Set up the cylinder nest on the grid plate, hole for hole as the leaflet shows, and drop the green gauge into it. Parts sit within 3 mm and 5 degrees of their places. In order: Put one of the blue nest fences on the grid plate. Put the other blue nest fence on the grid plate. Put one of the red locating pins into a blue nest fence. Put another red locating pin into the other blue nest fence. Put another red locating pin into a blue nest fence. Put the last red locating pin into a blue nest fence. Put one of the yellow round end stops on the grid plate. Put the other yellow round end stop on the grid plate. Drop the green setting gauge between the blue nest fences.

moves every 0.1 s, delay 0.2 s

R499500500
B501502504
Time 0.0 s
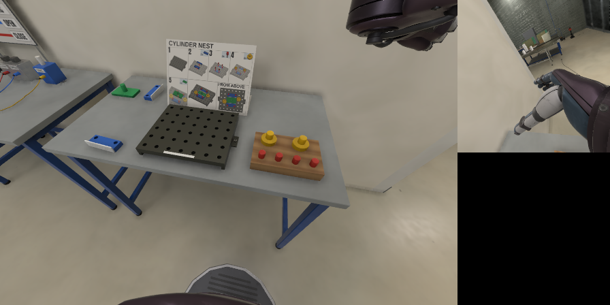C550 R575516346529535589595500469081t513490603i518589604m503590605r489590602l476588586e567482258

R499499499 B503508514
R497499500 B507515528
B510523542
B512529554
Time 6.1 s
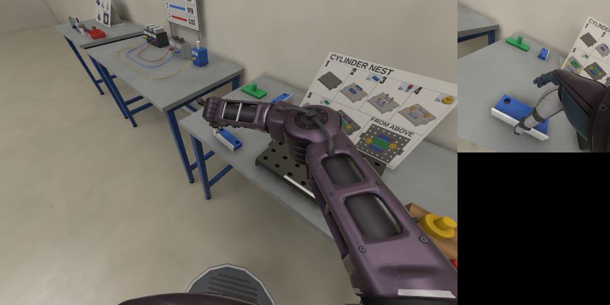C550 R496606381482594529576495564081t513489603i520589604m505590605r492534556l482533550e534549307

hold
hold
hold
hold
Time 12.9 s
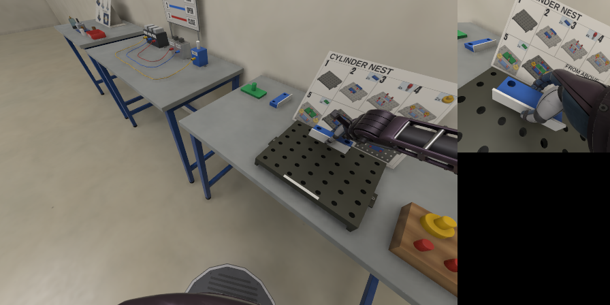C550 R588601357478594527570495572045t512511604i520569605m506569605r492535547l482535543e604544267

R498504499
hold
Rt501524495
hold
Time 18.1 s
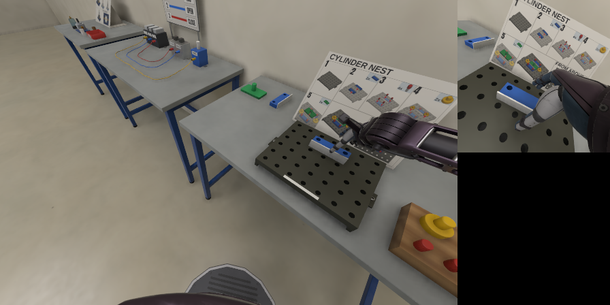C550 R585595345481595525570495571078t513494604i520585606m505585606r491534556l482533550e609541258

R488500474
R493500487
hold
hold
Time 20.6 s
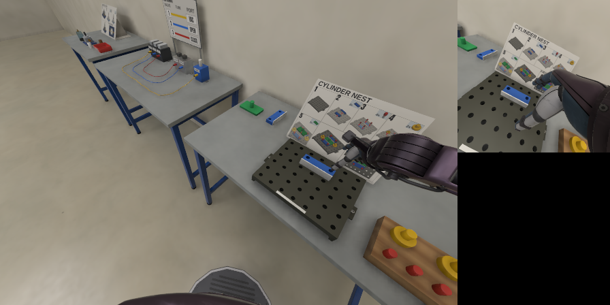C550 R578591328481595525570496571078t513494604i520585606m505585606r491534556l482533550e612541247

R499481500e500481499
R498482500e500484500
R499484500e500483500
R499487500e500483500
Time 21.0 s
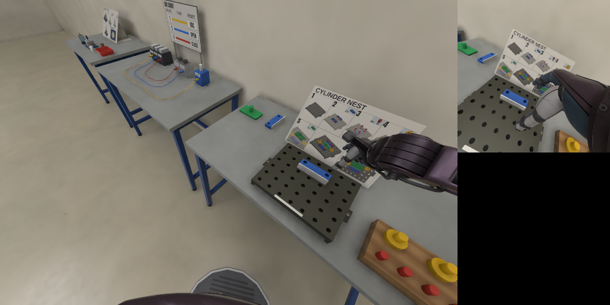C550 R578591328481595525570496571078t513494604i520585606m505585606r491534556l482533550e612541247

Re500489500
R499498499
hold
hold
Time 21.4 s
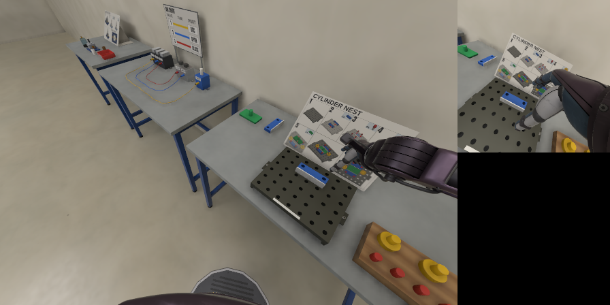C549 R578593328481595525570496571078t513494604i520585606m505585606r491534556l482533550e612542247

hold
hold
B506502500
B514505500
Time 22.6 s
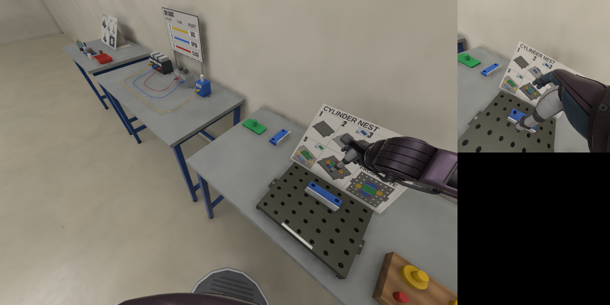C549 R578593328481595525570495571078t513494604i520585606m505585606r491534556l482533550e612542245

B566525500
B566526500
B566526499
B564524499
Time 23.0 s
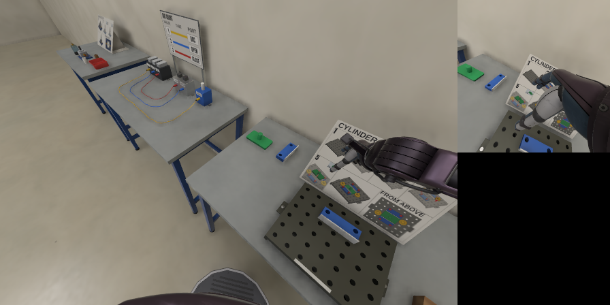C550 R578593328481595525570496571078t513494604i520585606m505585606r491534556l482533550e612542243

B560523499
B556522500
B551520500
B545517500
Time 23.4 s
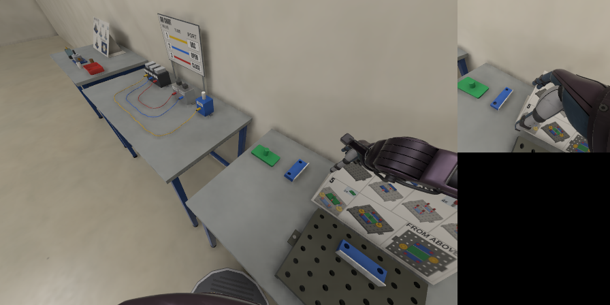C550 R578593327481595525570496571078t513494604i520585606m505585606r491534556l482533550e612541243

B537514499
B529511499
B521508500
B513505500
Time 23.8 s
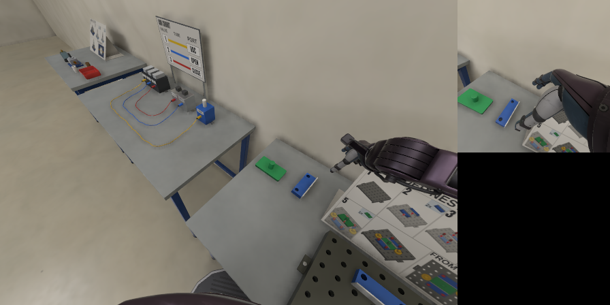C550 R578593327481595525570496571078t513494604i520585606m505585606r491534556l482533550e612541244

hold
hold
hold
hold
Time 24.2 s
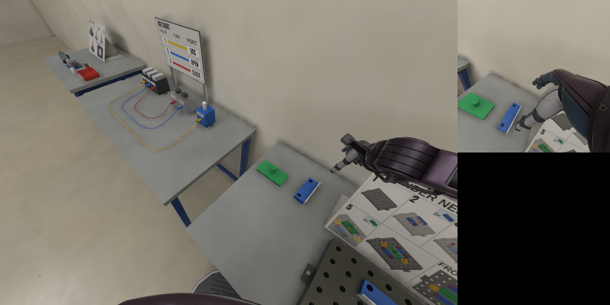C550 R578593327481595525570496571078t513494604i520585606m505585606r491534556l482533550e612542246

hold
R499509505499506500500t500497500i500501500m500503500
R501519507499512501500t500495499i500504499m500505500
R502525509499517502500
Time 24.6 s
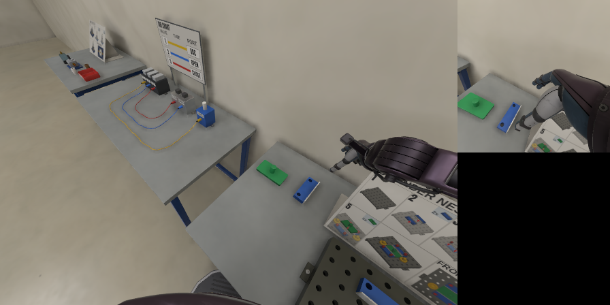C550 R578593328481595525571496571079t513494604i520585606m505585606r491534556l482533550e612542247

R503526510499519502500
R502525509499520502500e489504529
R501524508499520502500e486499531
R501522508499520502500e485495530
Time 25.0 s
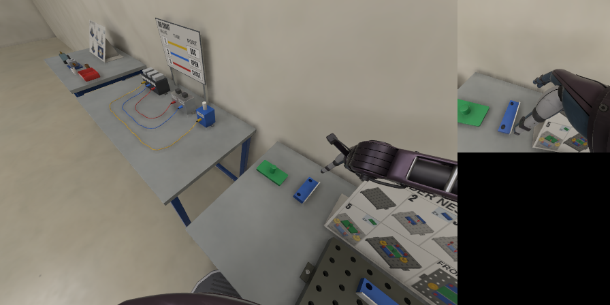C550 R580604332484595527586499552081t513489603i520589605m505590606r491534556l482533550e609544256

R501521508499520502500e485498528
R501521507499520502500e484499527
R501522505499520502500e482496527
R501521506499520502500e482499525
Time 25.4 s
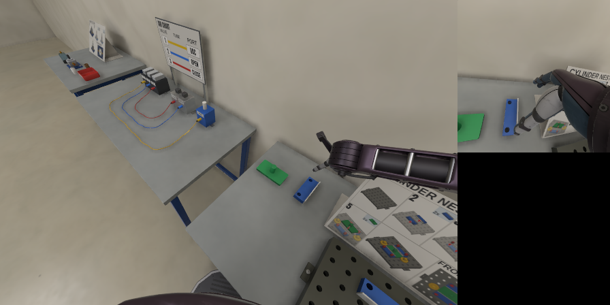C550 R581613335489595530597503525081t513489603i520589604m505590606r491534556l482533550e604543269

R500519506500519502500e482505524
R500521505500519502500e482506522
R500521504500520502500e482508520
R500522504500520502500e485515516
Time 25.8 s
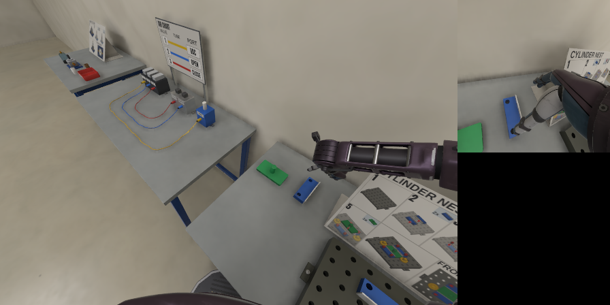C550 R582623338495595531600506497081t513489603i520589604m505590606r491534556l482533550e596544279

R500521504500519502500e484514516
R500522504501519501500e481513517
R500523504501520501500e481515515
R499524503501520501500
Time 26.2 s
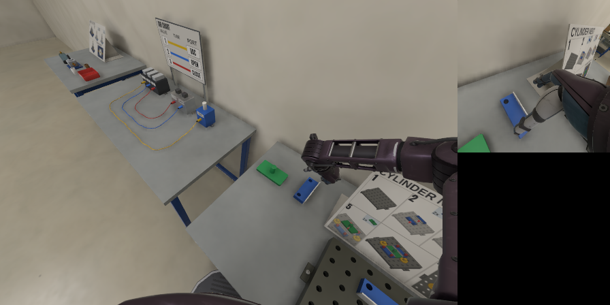C550 R583632340501595532595510469081t513489603i520589604m505590606r491534556l482533550e589548287

R499525503500519500500
R499527502500520500500
R499528501500519500500
R499524500500514499500
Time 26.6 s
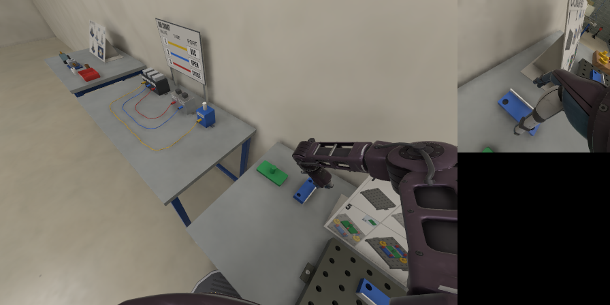C550 R583643342509595531582510443081t513489603i520589604m505590606r491534556l482533550e581557293

R499518500500508499500
R499509499
R499503499
hold
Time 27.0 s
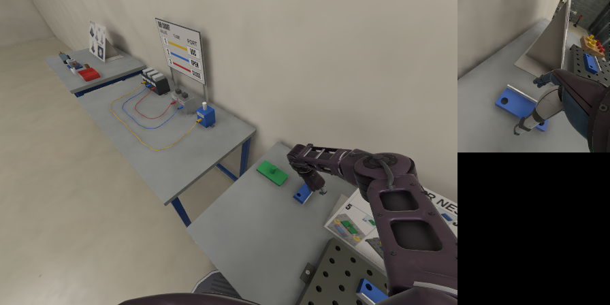C550 R583653342515595528570510429081t513489603i520589604m505590606r491534556l482533550e573568295

hold
hold
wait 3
R499507500t500509502i500495501m500495500
R498516500
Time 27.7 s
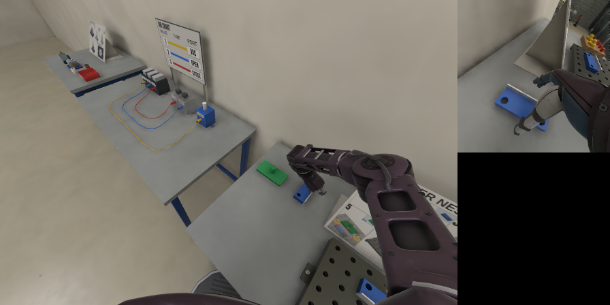C550 R583653342515595529570510430081t513489603i520589604m505590606r491534556l482533550e572569296

R498523500t500508501i500494501
R498524500t500504500i500495500m500496500
R499521499t499503500m500496500
R499515499501500500500t499503500i500497500m500496500
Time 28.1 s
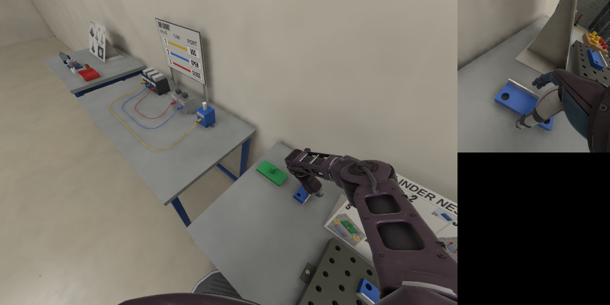C550 R583660342515595528570510429073t513498605i520582606m505585606r491534556l482533550e569574296

R499507499t500504500i500496500m500496500
Rm500496500
Rt500503500i500497500m500496500
Rt500503500i500497500m500496500
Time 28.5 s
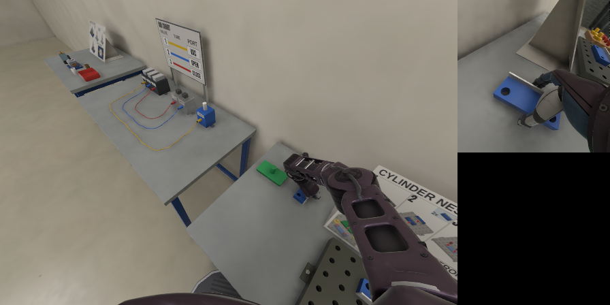C550 R584665342515595529570510429064t513502605i520577606m505580606r491534555l482533550e565580295

Rt500503500i500496500m500495500
Rt500503500m500495500
Rt500503500i500496500m500495500
Rt500503500i500496500m500495500
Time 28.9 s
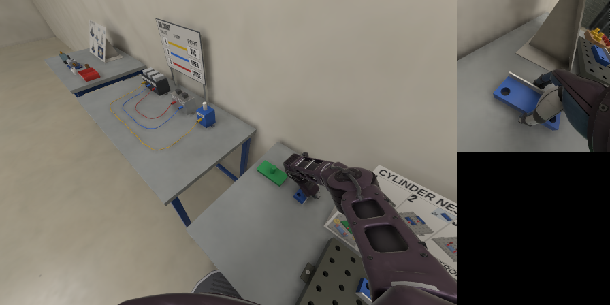C550 R584665342515595529570510429056t513505605i520573606m505574606r491534555l482533550e565580295

Rt500503500i500501500m500498500
Rt500503500m500500499
Rt500503500
Rt500504500
Ri500501500
Rt500499500
R499503500t500508499i500496500m500495500r500500499
Rt501517497i500491499m500491499r500500497l501500498
Rt502523495i499489499m500489498
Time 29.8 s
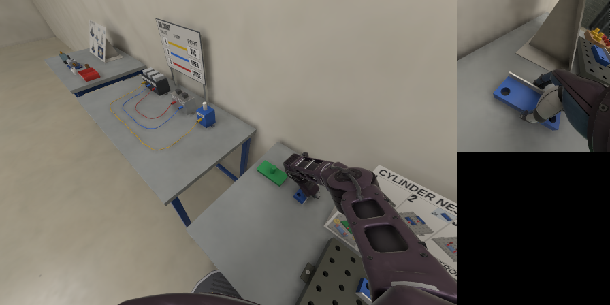C550 R584665342515595529570510429050t513511605i520573606m505572605r491534555l482533550e565580295

hold
Rt502524495i499489499m500488498r500500498l501500498
Rr500500498
R498500500m500487498r500500498l501500498
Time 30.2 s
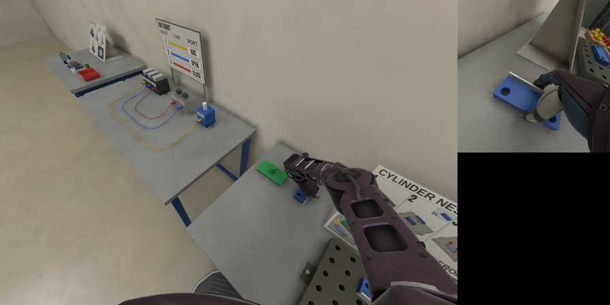C550 R584666342515595528570510429045t513513604i520570605m505571605r491534553l482533548e564580295

R498491500r500500498l500500498
R499478500
R500460500r500501498l500500498
R498447498
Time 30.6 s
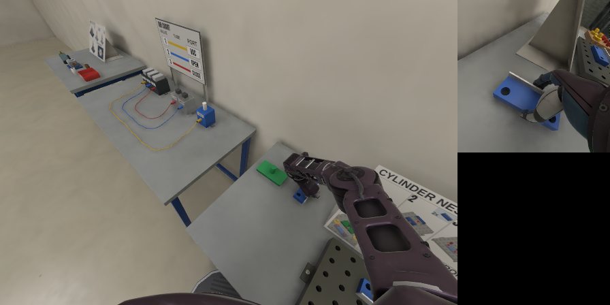C550 R583664342515595529570510430045t513513605i520570605m505570605r491534550l482533545e565579295

R498440498e521449504
R498440497r500501498l500501499e513444504
R498441496
R497441494e506447497
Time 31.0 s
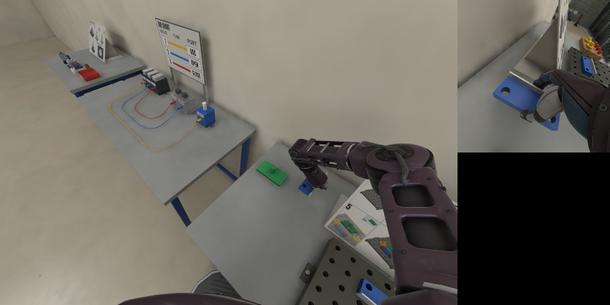C550 R583642342515594530570511430045t513513605i520570605m505570605r491535549l482533544e575561296

R496441492e500444496
R495440490e499445492
R493442486e500449487
R492445482e499451484
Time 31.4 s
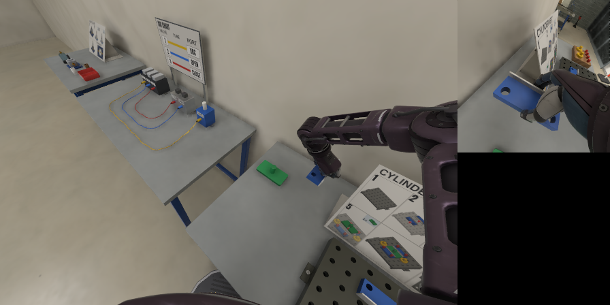C550 R582618340515594530570511430045t513513605i520570605m505570605r492535548l482534543e578538294

R489450475e498453481
R486459470e499459479
R487474471e500472483
R489487477
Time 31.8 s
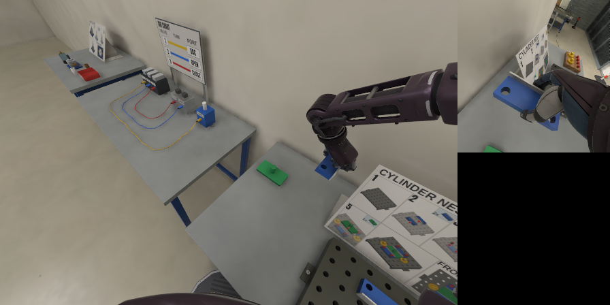C550 R579598331515594530570511430045t513513605i520570605m505570605r492535548l482534543e578518288

R493495487
hold
hold
hold
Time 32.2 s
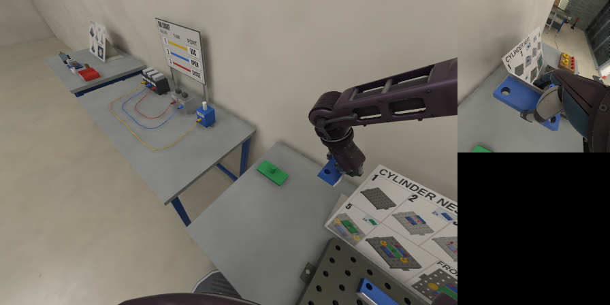C550 R575593324515594529570511430045t513513605i520570605m505570605r492535548l482534543e578510283

R498498498
B498499497
B493497490
B486494479
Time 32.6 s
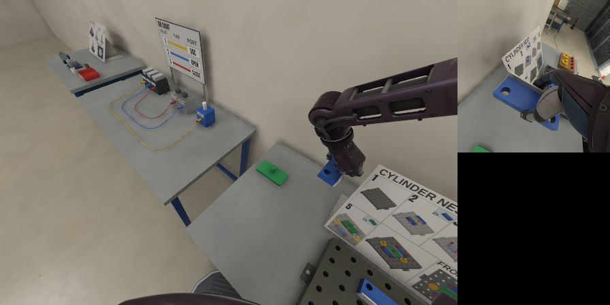C550 R575593324515595529570510430045t513513605i520570605m505570605r492535548l482534543e578510283

B479491468
B471488458
B464486448
B459484439
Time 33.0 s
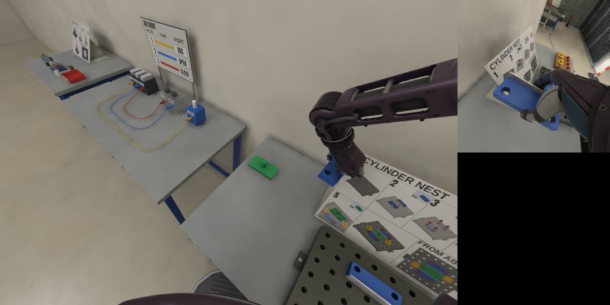C550 R575593323515595529570510429045t513513605i520570605m505570605r492535548l482534543e577509284

B455483432
B451482428
B447481423
R498498498 B445480420
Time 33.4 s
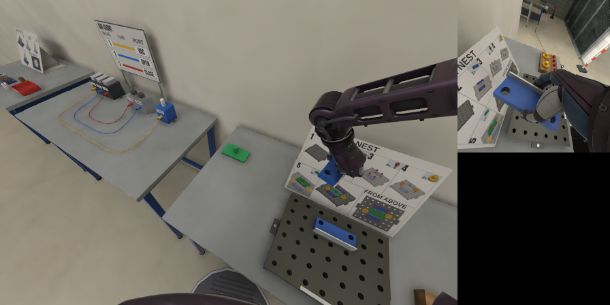C550 R575593323515595529570511429045t513513605i520570605m505570605r492535548l482534543e576509287

R499498497501500500500 B445480419
R498498498 B447481422
B448482424
B451482428
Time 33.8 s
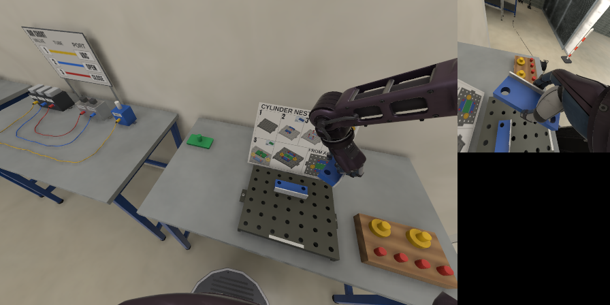C549 R575593324515594530570511430045t513513605i520570605m505570605r492535548l482534543e575510288

B455483434
B460485441
B466487449
B473489459
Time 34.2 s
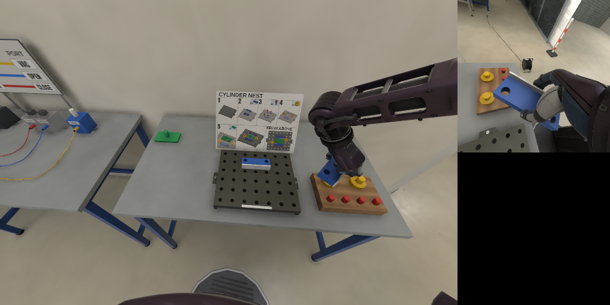C549 R575593324515594530570511430045t513513605i520570605m505570605r492535548l482534543e576510287

B480492471
B487494481
hold
hold
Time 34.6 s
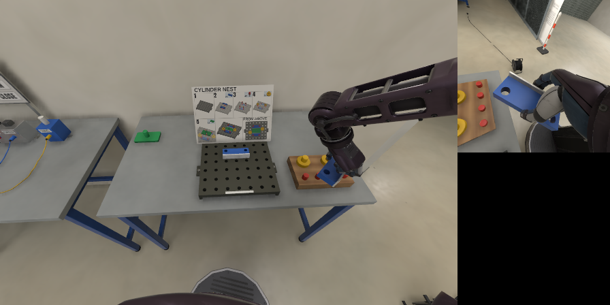C549 R575593324515594530570511430045t513513605i520570605m505570605r492535548l482534543e577510285

hold
hold
Rt501523495m499487497r500501499l500501500
hold
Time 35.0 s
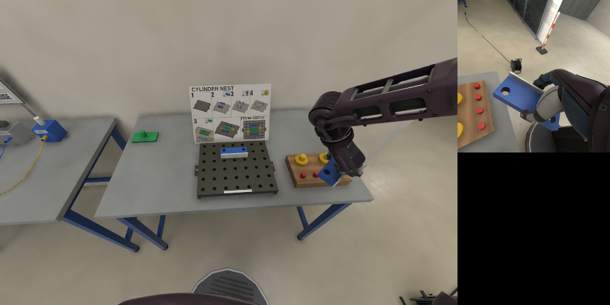C550 R575593324515594529570511430045t513513605i520570605m505570605r492535548l482534543e578510282

hold
hold
hold
R498500499
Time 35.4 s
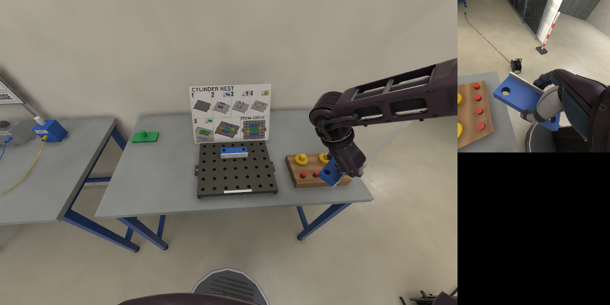C550 R575593324515594530570511430045t513513605i519570605m504570605r492536547l482534543e578510283

R499504498e501505499
R499509498e501511499
R499515499e500517499
R498521500e500521500
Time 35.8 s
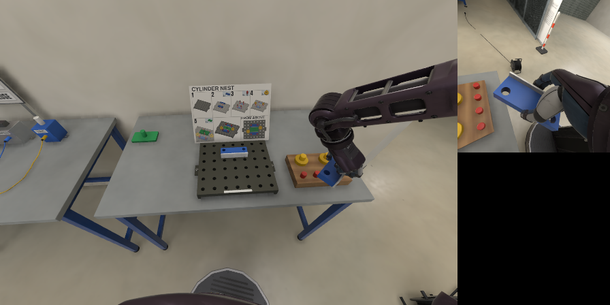C550 R576593324515594530570511430045t513513605i519570605m504570605r492536547l482534543e578509283

R498526499e500525502
R498524499e501523501
R499520499e501521500
R499517499e501519499
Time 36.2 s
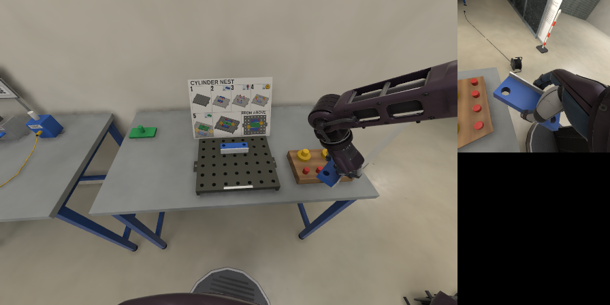C550 R575595324515594529570511429045t513513605i519570605m504570605r492536547l482534543e578509283

R498516498e500518498
R498520498e500521499
R498522499e500523500
R499521499e501523500
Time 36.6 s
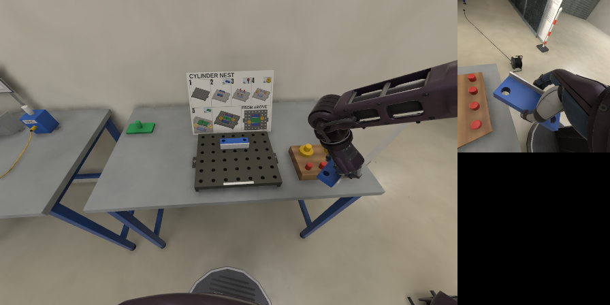C550 R575594324515594530570511430045t513513605i519570605m504570605r492536547l482534543e578509283

R499518499e501520499
R499518499e500519499
R498518499e500520499
R498519499e500521499
